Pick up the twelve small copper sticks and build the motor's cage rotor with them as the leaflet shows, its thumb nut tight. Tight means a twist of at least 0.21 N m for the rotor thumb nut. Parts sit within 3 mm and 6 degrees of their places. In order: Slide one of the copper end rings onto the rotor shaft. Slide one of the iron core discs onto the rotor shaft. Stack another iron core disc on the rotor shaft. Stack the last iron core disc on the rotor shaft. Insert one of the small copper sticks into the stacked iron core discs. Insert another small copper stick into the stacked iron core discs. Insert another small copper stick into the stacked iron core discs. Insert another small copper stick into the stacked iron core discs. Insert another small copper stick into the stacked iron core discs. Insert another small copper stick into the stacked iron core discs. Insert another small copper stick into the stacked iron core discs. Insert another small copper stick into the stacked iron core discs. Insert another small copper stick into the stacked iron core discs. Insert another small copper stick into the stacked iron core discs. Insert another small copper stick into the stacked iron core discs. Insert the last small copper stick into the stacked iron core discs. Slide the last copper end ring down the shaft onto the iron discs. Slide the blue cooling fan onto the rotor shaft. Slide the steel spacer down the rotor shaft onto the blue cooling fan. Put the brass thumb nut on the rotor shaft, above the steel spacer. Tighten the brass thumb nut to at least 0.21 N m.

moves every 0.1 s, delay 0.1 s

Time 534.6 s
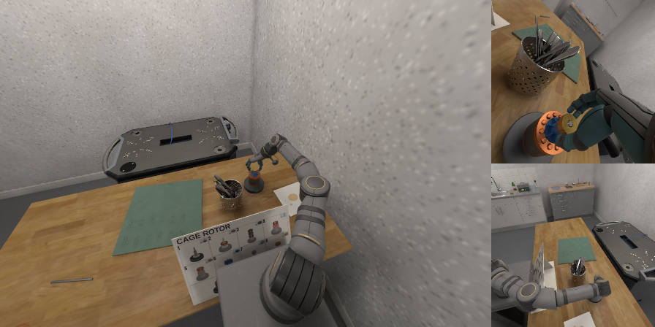C545 R508667405500600500400500510039t512513605i520565606m505565606e551613329

R500500500
R500500500
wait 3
R501500500
hold
hold
Rt500505500i500495500m500495500
R500500500500502500500t500506500
R500500500500503500500i500494500m500495500
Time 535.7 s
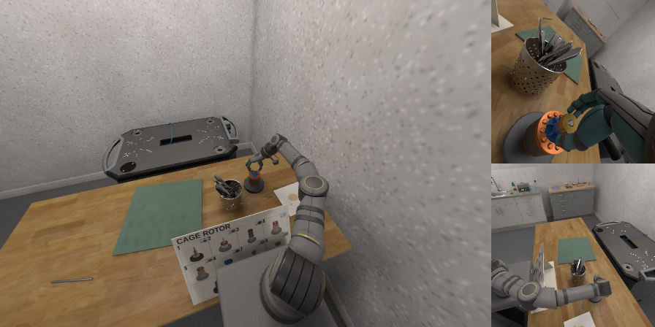C545 R508668405500600500400500509035t512515605i520563606m505563606e551613329

R500500500500506500500t500506500i500495500m500495500
R500499500500512500500t501508498i499496499m500496499e514497494
R500499500500521500500t501516495i499494498m500494497
R500499500500540499500m500494497
R500499500500557499500t501516496i499493499m500493498e532460475
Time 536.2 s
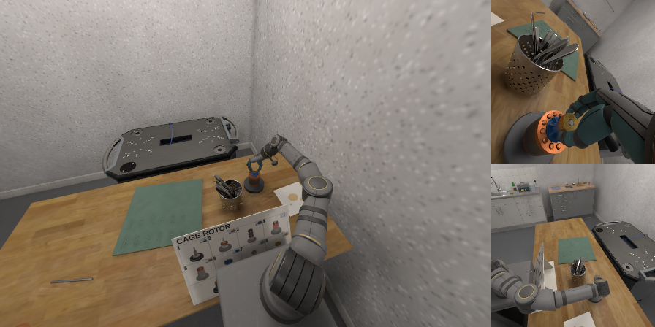C545 R508668405500600500403500523026t512520604i520558605m505558605e557611326

R500499500500566500500t502519495i499491498m500491498
R499500499501566501500t502523493i498489497m499490497
R499501499501564501500t502521494i498490497
R500501498501562501500t502518495i498492498m500492497
R501500499501561501500t503515496i499494499m500494498e413432498
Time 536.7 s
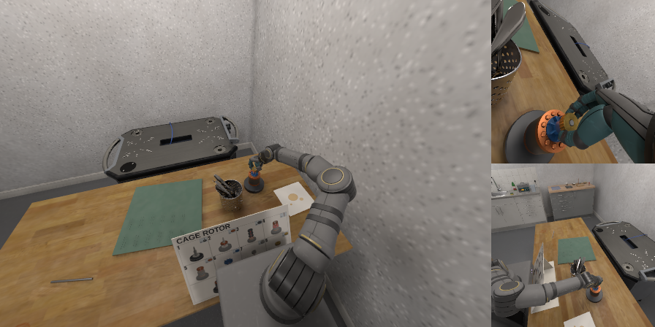C545 R508668405502600499450502586024t511520604i520556605m504558605e552584321

R502498500501565501500t504514497
R501492503502572501500t504507499m500495499
R501492504503578500500t502505499i499496499m500497499
R501493504503581498500t501503499i499497499
R501493503503582497500t500502499i499498499m500499499e456531519
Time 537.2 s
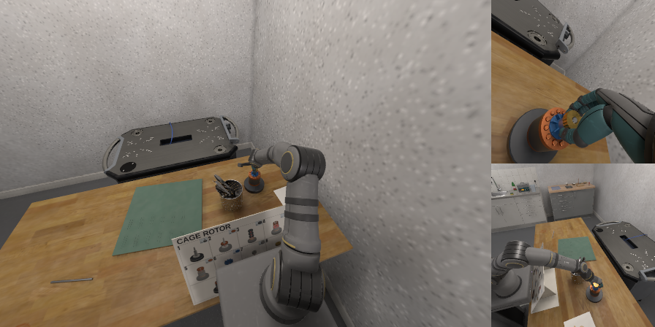C545 R508669404499600497535503594021t513523604i520557605m505556605e524575322

R501494501502581497500
R500495499501573498500m501500500
R499497498500560499500t502513498i500497500m500499500
R498499497499541499500t503518496i500495499m500496499
R499499498499524500500t503519496i499494499m500494498
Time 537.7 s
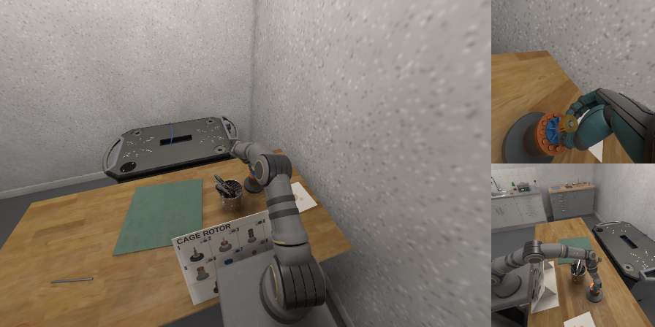C545 R509668405500600500597500526026t511518605i520557605m505557605e512591330

Rt503516496
Rt503511498i499495499m500496499
Rt502508498i500496499m500497499
R500500499500500500500t502507499i500497499
Rt501507499m500498499
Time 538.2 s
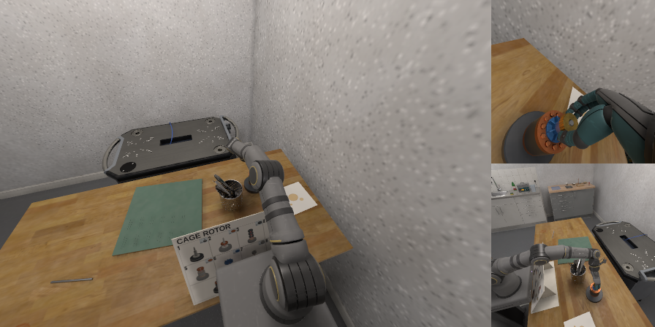C545 R509668405500600500599500512026t513519605i521558605m506558605e511594331

hold
Rt501506499
R500499500500499500500t500503500i500498500m500499500
R500499500500497500500t500499500i500500501m500499500
R500499499500493500500t500499500i500501500m500501500
R500500499500487500500t500498500i500502500m500502500
R500499500500470500500t500498500i500502500m500503500
R501499501500450500500t500496500i500504500m500504500e522456484
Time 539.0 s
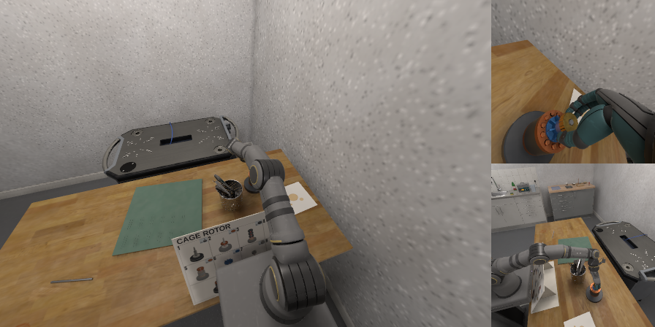C545 R508668405500600500598500520030t512518605i521560606m506560605e512590330

R501499501500433501500t500495500i499505500m500505500
R501499499499423501500
R500500497499419501500t500498500m500502500
R499500497499417501500e548475482
R499501497499421501500
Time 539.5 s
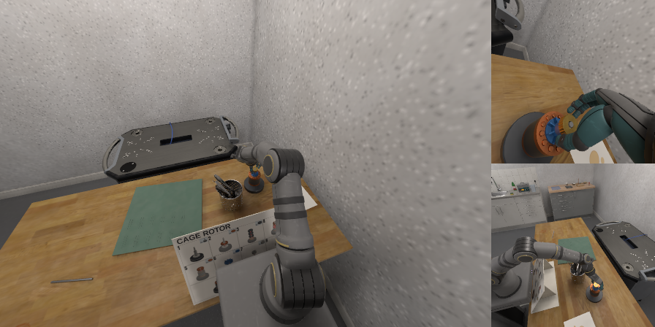C545 R509668405501600499548500588040t512513605i520565606m506565606e524574322

R500500498500428501500
R500499500501434502500
R501497502502437502500
R502494504502438503500
R504492504502435503500
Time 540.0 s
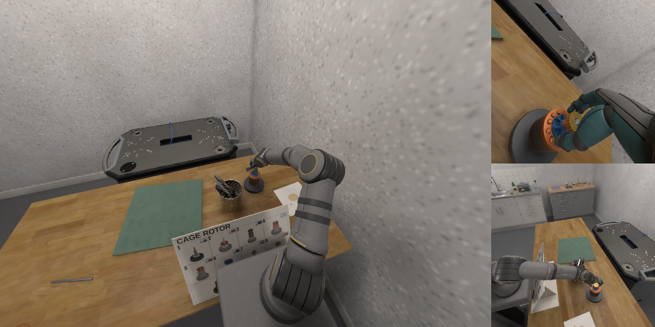C545 R507670404503600497459504591040t512513605i520565606m506565606e554586321

R504493504501430503500
R504496502500428504500
R503499500500436504500
R501501498500450504500
R500501498500469502500
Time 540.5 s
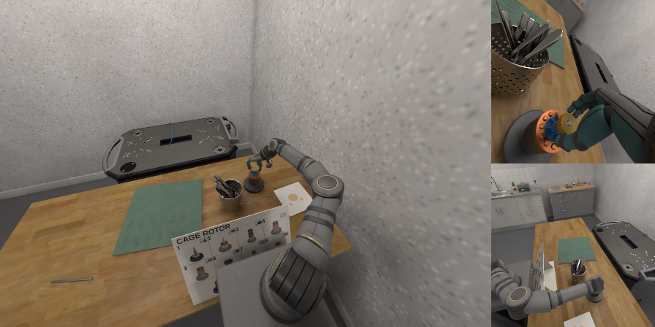C545 R508667405501600500404501528040t512513605i520565606m506565606e555611327

hold
hold
hold
hold
hold
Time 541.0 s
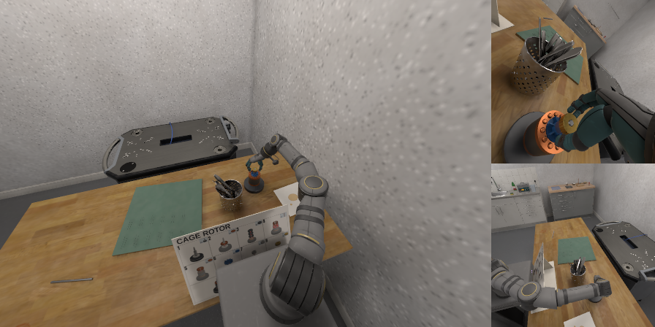C545 R508668405500600500400500509040t512513605i520565606m506565606e550613330

R500500500500501500500t500506500i500494500m500495500
R500500500500502500500t500507500
R500500500500504500500t500507500i500493500m500494500
R500500500500506500500t500503499i500497499e508501497
R500499500500512500500t501508498i500496499m500497499
R500499500500521500500t501513497i499495499m500496498
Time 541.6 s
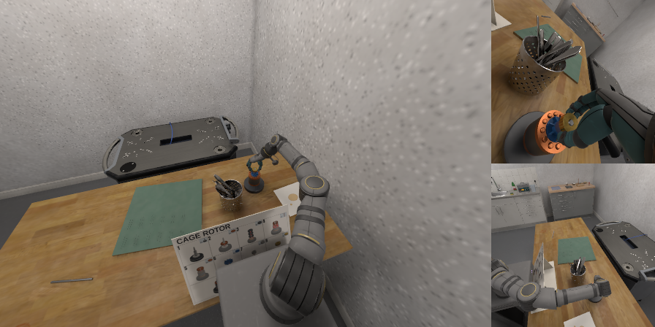C545 R508668405500600500401500513028t512518605i520558605m506559606e552613329

R500499500500540500500t502515497i499494499m499495498
R500499500500557500500t502516496i499494498m499494498e532460476
R499499499500565500500t502517496i499492498m500493498
R499500499501566501500t501517495i499491498m500493498
R499501498501564501500t501518495
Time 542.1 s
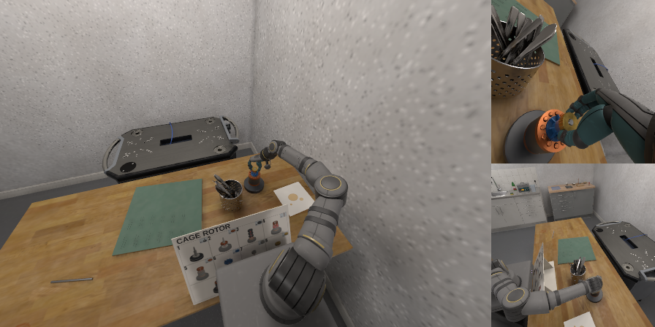C545 R508668405502600499424502565025t513520605i520557605m505558605e560598322

R499501498501562501500t502517495e429418496
R500500499501562501500t504515497i499494499m500495499
R501498500501565501500t506513497
R501493503503572500500t505508499i499494499e421476500
R502492504503577499500t503504499i499496499m500496499e436497506
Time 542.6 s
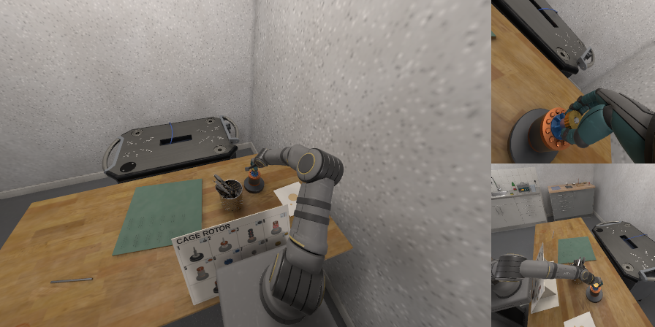C545 R508669404500600497496503600019t512525604i521556605m505557605e532574321

R501492504503581498500t502502500i499496499m500498499e449515513
R501493503503582498500t500501500i499497499m500499500
R501494501502581498500i499498499
R500495499501573498500t500504499i499499500m500501500
R499496498500560498500
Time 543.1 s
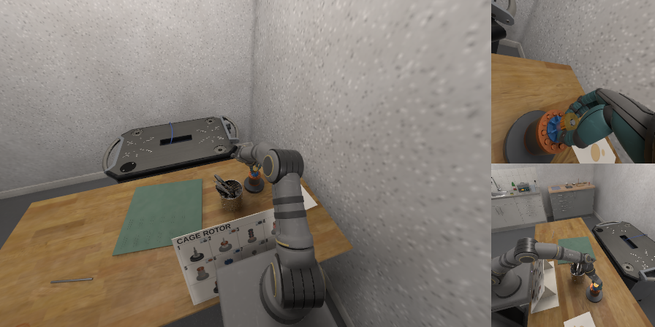C545 R509668405499600500584501555026t512518605i520556605m505557605e516584327

R498497498499541499500t501506499
R499499498499524499500t502505499i500499500
Rt502505499
R499500499500504500500t502506499i500498499m500498500
Rt502508499i499496499
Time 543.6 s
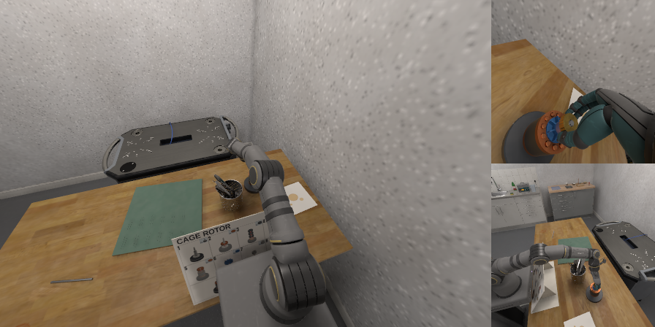C545 R509668405500600500599500512027t512519605i520558606m505559605e511595331

Rm500497499
hold
R500499499500499500500t501503499i500498499m500499499
R500499499500497500500t500499500i501500500m500501500
R500499499500492500500t500498500i500501500
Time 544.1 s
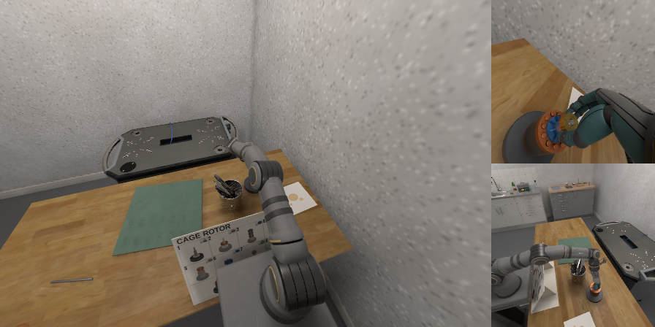C545 R508668405500600500599500512027t513519605i520559606m505559605e511594331

R501499499500487500500t500497500i500502500m500502500
R501499500500470500500t500497500i499502500m500502500e515470491
R501500501500450500500t500496500i500504500m500504500
R501500501499433501500t500496500i500505500m500505500
R500499499499423501500m500503500
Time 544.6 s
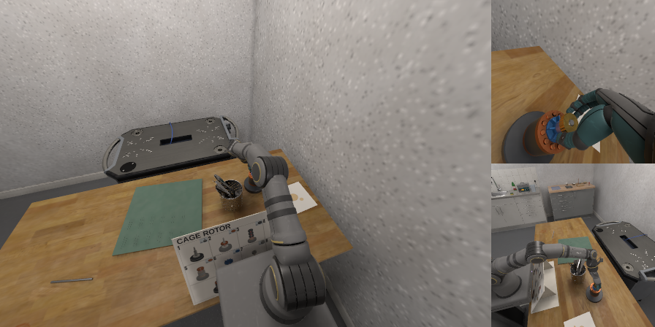C545 R509668405501600500590499544035t512515605i520563606m505563605e516583327

R499499497499419501500
R499500497499417501500i499500500e548474482
R499501496499421501500
R500501498500428501500
R500499500501434502500
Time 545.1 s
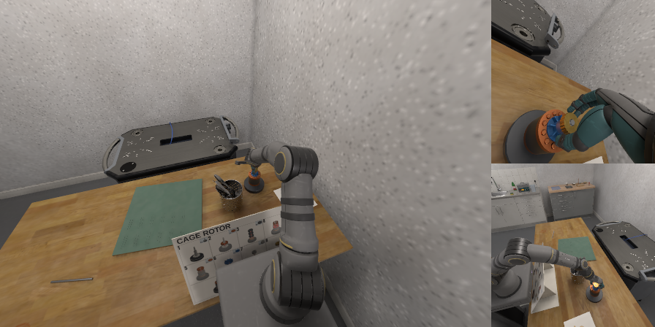C545 R508669404501600497508503600040t512513605i520565606m505565605e534574321

R500497502502437502500
R502494504502438503500
R504492504502435503500
R505493504501430504500
R504496502500428504500
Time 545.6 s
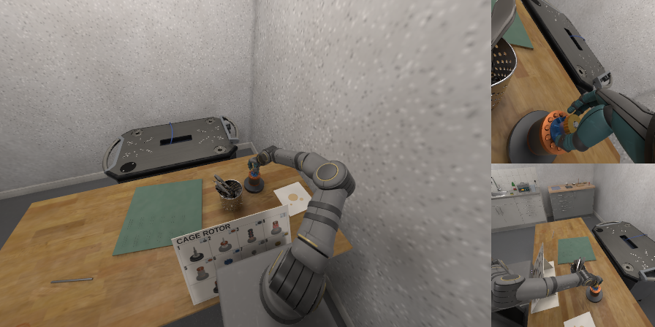C545 R507668404503600499431503573040t512513605i520565606m505565605e560599322

R503499500499436504500
R501501498500450503500
R500501498500469502500
hold
hold
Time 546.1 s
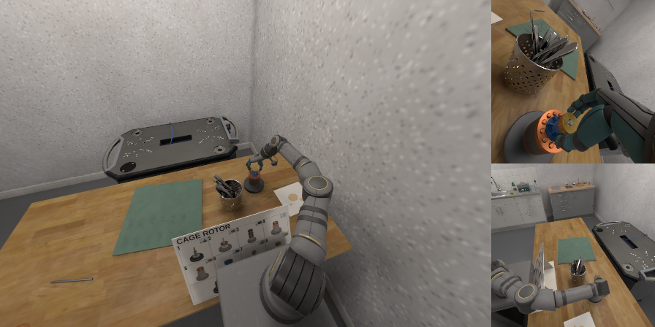C545 R508668405500600500401500512040t512513605i520565606m505565605e551613329

hold
hold
hold
R500500500500501500500t500505500i500494500m500495500
R500500500500502500500t500506500
R500500500500504500500i500493500m500495500
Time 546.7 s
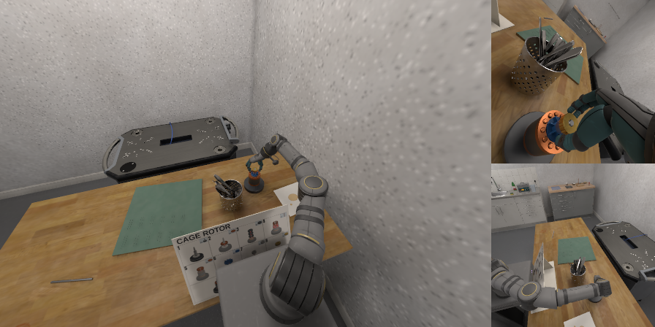C545 R508668405500600500400500509035t512515605i520563606m505563606e551613329

R500499500500506500500t500505500m500495500e508501497
R500499500500512500500t500504499i500497499m500498499
R500499500500521500500t501513497i500493498m500495498
R500499500500540500500t502519494i499490497m500492497
R500499500500557500500t502518495i499491498
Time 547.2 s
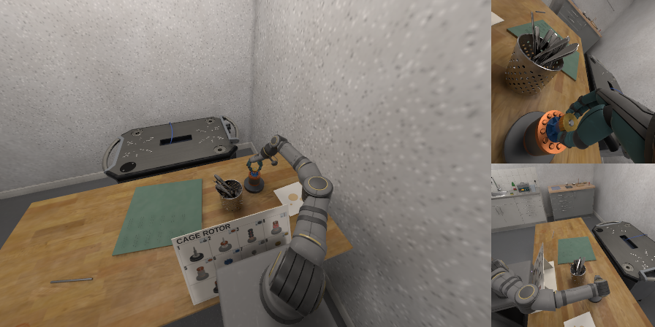C545 R508668405501600500403501523026t512520604i520557605m505558605e557611326

R500499499500565500500i498490498e517440478
R499500499500566501500t502518495i498490497m499493498
R499501498501564501500t502517496i498491498m499494498
R500501498501562501500t502515497i499492498e430419497
R501500499501562501500t504513497i499494499m500495499
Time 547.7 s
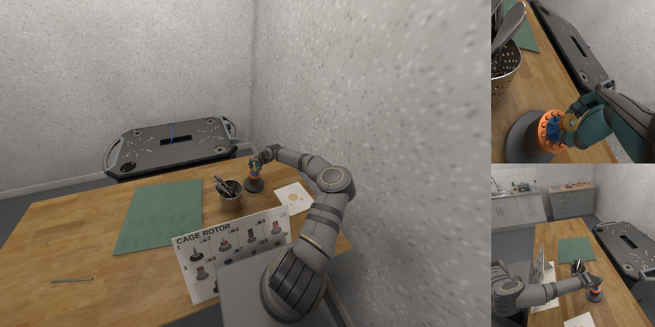C545 R508668405502600499450502586024t510520604i520556605m505557605e552584321

R502499500501565501500t505511497m501495499
R501494503502572500500t504507499e420476500
R501492504503577499500t502502500i499496499m500498500e435497506
R501492503503581498500t501501500i499496499e448515512
R501493502503582497500t500501500i499497499m500500499e456530518
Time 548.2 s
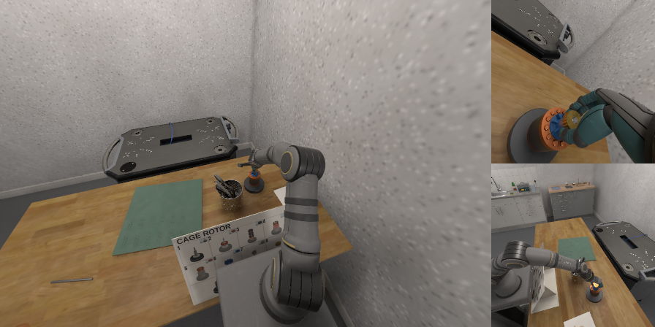C545 R508669404499600497535503594021t514522604i520556606m505556605e525575323

R501494501502581498500t500502499i499498499m500501499
R500496499501572498500t500503499i500499499
R499497498500560499500t501505499
R498499497499541499500t502511498m500499500
R499501497499524499500t502514497i499496499m500496499
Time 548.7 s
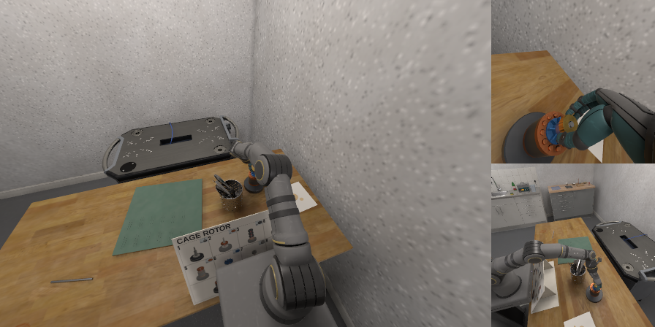C545 R509668405500600500597500526027t512518605i520556605m505558604e512591330

R499501498t503519495i499492498m500492498
Rt502520495i498490498m500490497
Rt501519495
Rt501517495
Rt500515496i499492498m499492497
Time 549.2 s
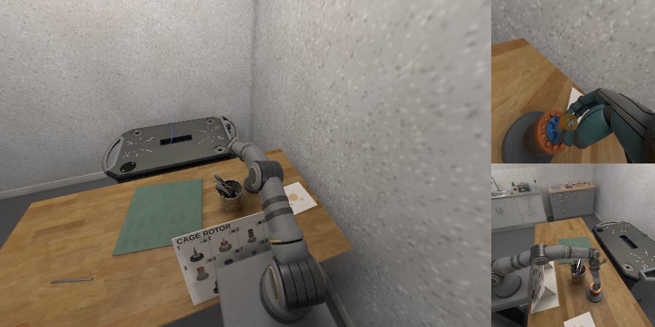C545 R509668405501600500599499511025t514520604i520557605m506558605e511595331

R500500499500498501500t500507499i500496499m500497499
R500500499500496501500t500499500i500501500m500501500
R500500499500492501500
R500501499500486500500t500499500i500502500m500502500
R500500500500472500500t500498500i500502500m500502500
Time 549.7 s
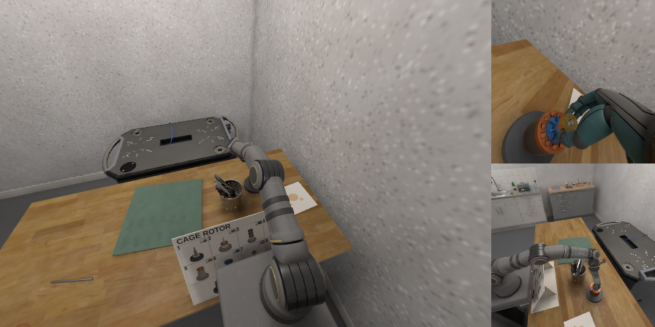C545 R508668405500600500598500517028t514518605i520559606m505559605e511592330

R500500500500455500500t500496500i500504500m500504500e520460486
R501499500500441501500t499494500i500507500m500505500
R500499499499432501500t499496500i500505500
R500499498499429501500t499498500
R499500498499428501500
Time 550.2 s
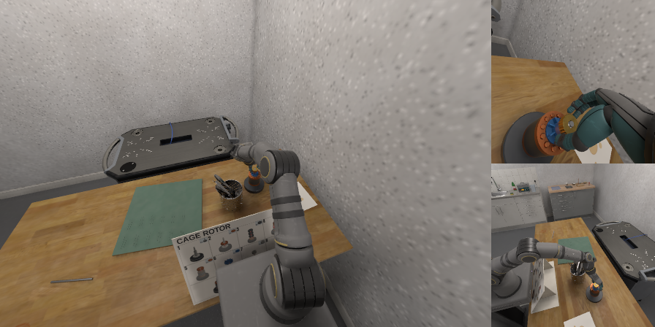C545 R509668405500600499564500577039t513513605i520565606m505565605e520577324

R500500498500430501500
R500500498500433501500e554497492
R500501498500436501500
R500500500500438501500
R500498502501439502500e595564500
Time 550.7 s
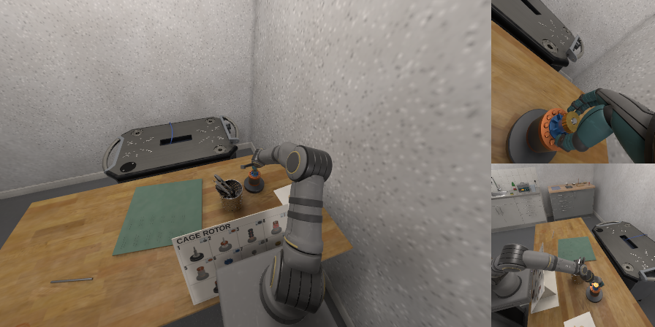C545 R508669404502600497481503598040t513513605i520565606m505565605e540576321

R502494504502437503500
R504492505502435504500
R505492504501440504500
R504496502501448504500
R502499500500463503500
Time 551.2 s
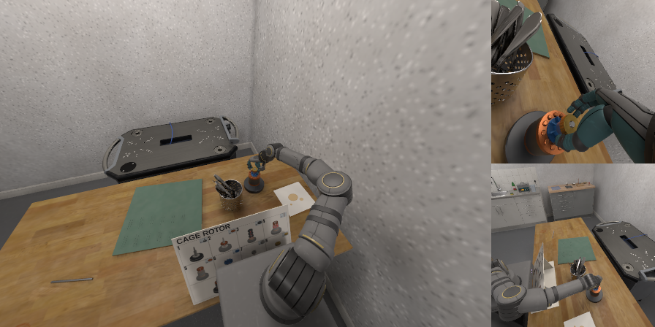C545 R508668405502600499417502556040t513513605i520565606m505565605e561605323

hold
R501500499500490501500
hold
hold
R500500500
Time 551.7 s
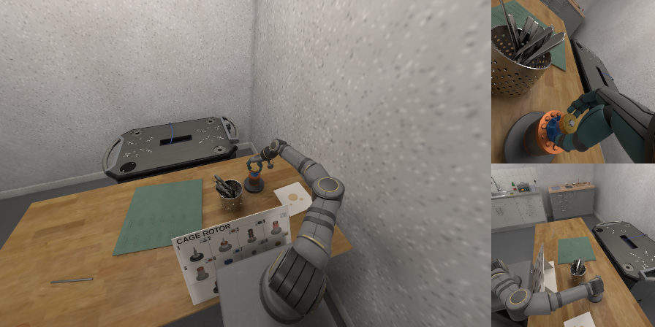C545 R508668405500600500408500539040t513513605i520565606m505565605e560609324

Rt500503500i500498500m500499500
R500500500500501500500t500506500i500494500m500495500
R500500500500502500500
R500500500500504500500t500505500i500494500m500495500
R500499500500505500500t500505500i500496500m500495500
R500499500500511500500t500505499i500497499m500498500
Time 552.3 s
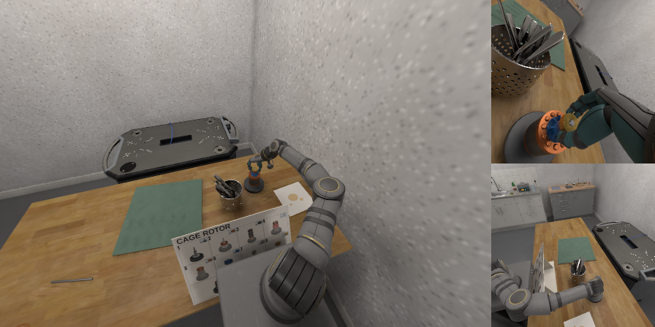C545 R508668405500600500409500542028t513519605i520559606m505560605e560609324

R500499500500518500500t501515496i499493498m500494498e509488492
R500500500500532499500t502523492i498490497m499491496
R500500500500546499500t502520494i499491498m499492497
R499501500500556499500t502520494i499490497m499490497
R499502499500560500500t501519494m500491497e442413496
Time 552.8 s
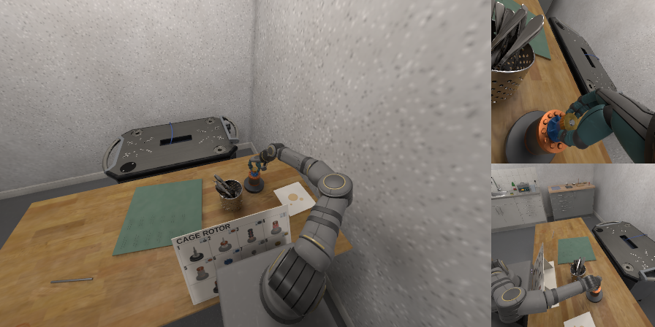C545 R508668405502600499434502575024t513521604i520557605m505558605e560596321

R500501499500561501500t501517495i499492498m500492498
R502500500501562501500t503516496i499493499m500493498
R503495502502564501500m500492498
R503491504503567500500t503507499i499496500m500496499e421479497
R503491504503570499500t502500501i499499500m500498500
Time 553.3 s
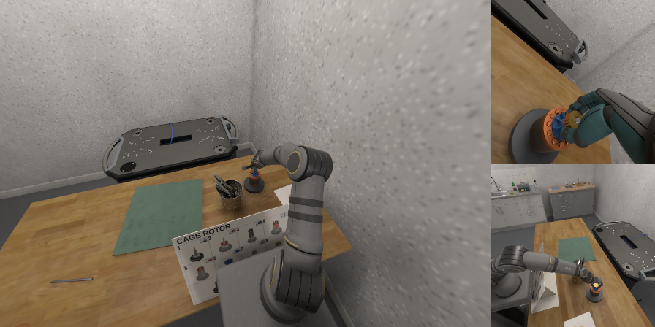C545 R508670404499600497508503600018t513526603i521555605m505557605e529573321

R503492503503572498500t500497501i499500500m500499500
R502493502502572498500t499498500m500501500
R501495500501564498500
R499497498500553499500
R499500498500535499500t501506499
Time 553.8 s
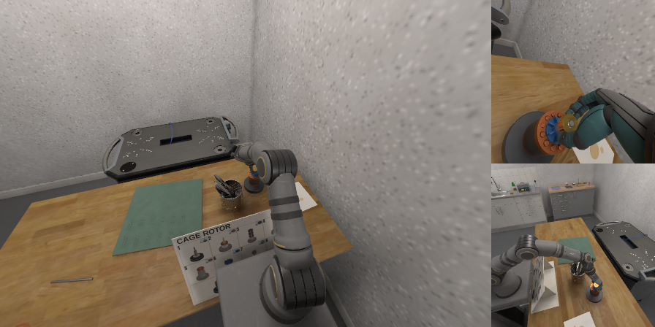C545 R509668405500600500582500557028t512517605i520557606m505558605e514580325

R499501498t502508499m500498500
R499500498500508499500t502512498i499496499m500496499
Rt503513497i499494498m500495498
Rt502511497
Rt502509498
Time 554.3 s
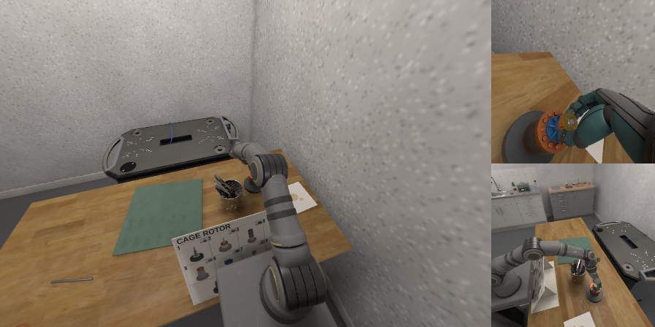C545 R508668405501600500590500543025t513520604i520558605m505558605e511584327

R500500500t501507499i499495499m500496499
R500500500500499500500t500503500i500498500m500499500
R500500500500497500500t499500500i500501500m500501500
R500500500500491501500t500499500i500501500m500501500
R501500500500485501500t500498500i500502500m500502500
R501500500500469501500t500498500i500502500m500502500e516479491
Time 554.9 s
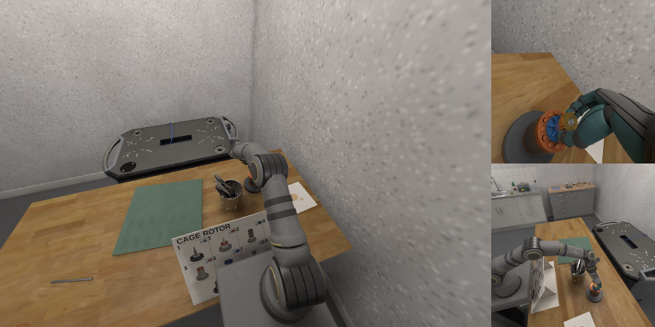C545 R508668405500600500588500547028t513519605i521560606m505560605e512582326

R501500501500452500500t500495500i500505500m500505500
R501499500500438500500t500495500
R500499499499431500500
R500499498499430501500
R499501498499431501500
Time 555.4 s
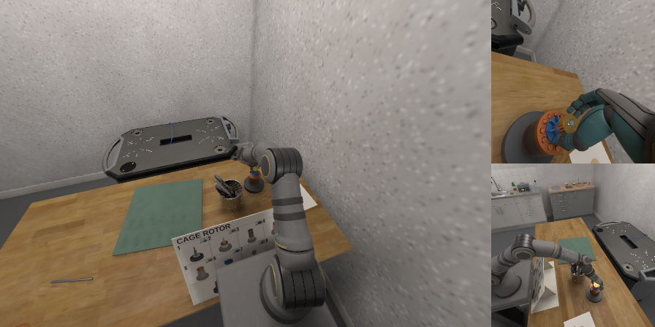C545 R509668405501600499542501591039t513514605i521565606m505565605e522573321

R500501498500434501500
R500500500501436501500
R500497502501437502500
R501493504502436503500
R503491504502437504500
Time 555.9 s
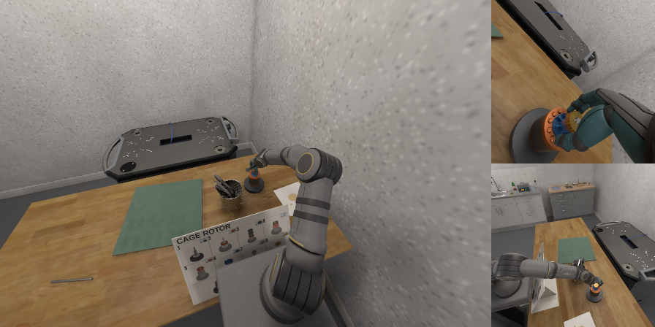C545 R507670404503600497459504591039t513513605i521565606m505565605e552586322

R505492503502443504500
R505495502501454504500
R503498500500470503500
R501500500500483502500
R500500499500493501500
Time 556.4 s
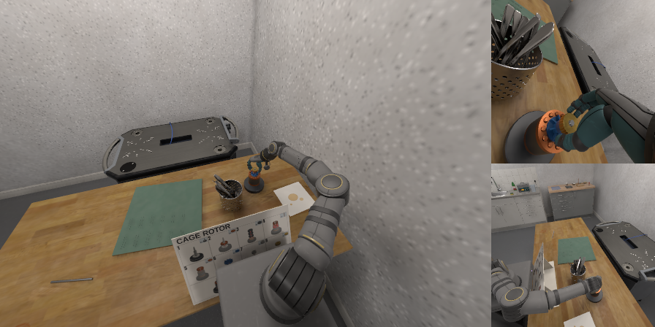C545 R508668405501600499413501549039t513513605i521565606m505565605e560606323

hold
hold
R500500500
Rt500506500i499495500m500496500
Rt500507500i499494500m500490500
Ri500494500m500490500
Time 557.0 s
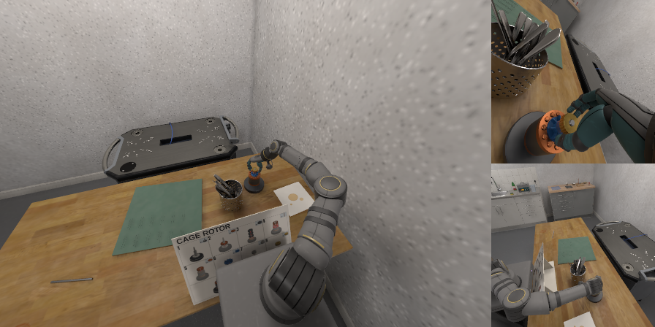C545 R508668405500600500411500546035t513515605i520563606m505563605e560606324

Rt500506500i500494500m500495500
Rt500503499i500498499m500499499
Rt501516496i499493498m500493497
Rt502524492i499489497m500488495
hold
R500499500500502500500t501523492i498488497m499487495
R500499500500507500500t501522493i498489497e504497497
R500499500500513500500t501521493m499488496
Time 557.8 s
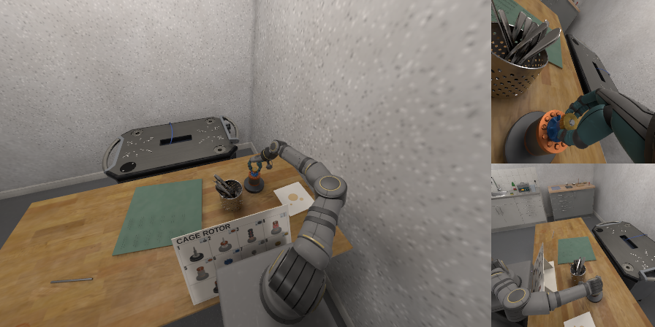C545 R508668405500600499412500547024t513521604i520557605m505558605e561606323

R500499501500521500500t501520494i499490497m500489496
R500499501500527500500t501519494i499491497
R500499501500531500500t501518495m500490497
R500499500500533500500t501518495i499492498
R500500500500534499500i499493498e479454496
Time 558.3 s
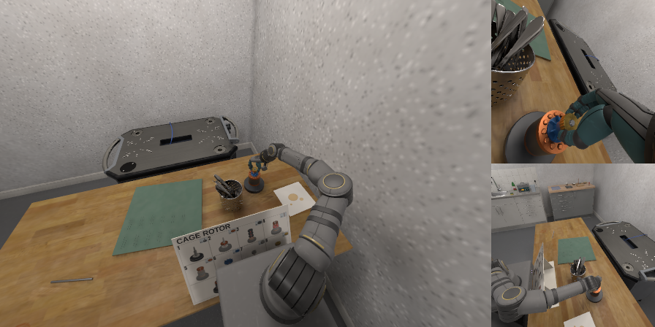C545 R508668405500600499429501570024t513520604i520556605m505558605e561596321

R500500500500534499500t501517495m500491497
R501500500500534500500t502517495
R501500500500534500500
R501499500500534500500t503518495m500490496
R501499500500534500500t503521493i498491497m499488495
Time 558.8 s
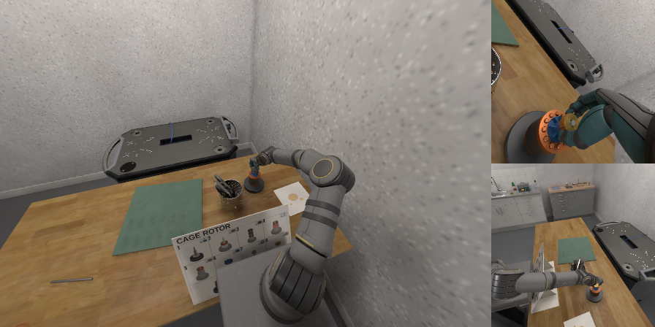C545 R508668405500600499465501594024t512521604i521557605m506558605e546579321

R501499500500534500500t504525492i498489497m499486495
R502499500501535500500t505528489i498487496m499484493
R502498500501536499500t505529489i498486496m499483493
R502498500501534499500t505528489i498487496
R501498500501525499500t506527490m499484494
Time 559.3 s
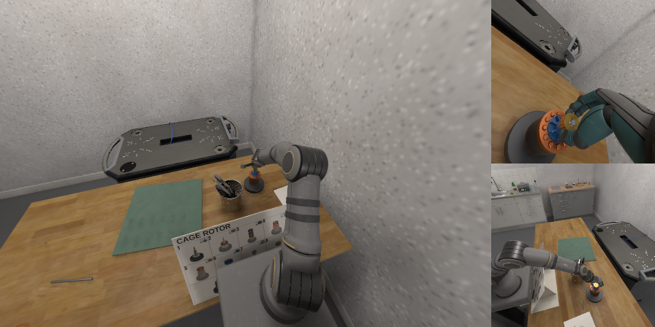C545 R508668405500600499509501600023t511522604i521556605m505559605e526572320

Rt507525491i497488496
R502499500500507500500t507523492i497489497m500486495
Rt507522492
Rt508522493i497490497m499487495
Rt508521493
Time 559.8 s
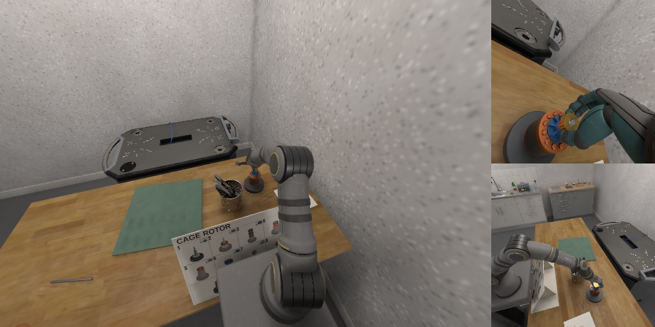C545 R508668405500600500525500597024t511521604i521556605m506559605e523572320

R501499500500503499500t508520494i497491498
R501499500500510499500m500488496e497502502
R501499500500516499500
R501499500500515500500t505520494m500489496
Rt506519494
